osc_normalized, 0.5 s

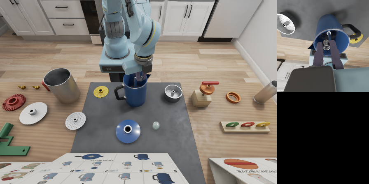R 441 158 203, 1 0 -100, 39 -92 0, 15. Camera 844 136 615, -61 1 -79, 0 100 1

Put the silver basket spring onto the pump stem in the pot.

[-0.156, -0.119, -0.029, 0.011, 0.000, -0.005, 1.00]
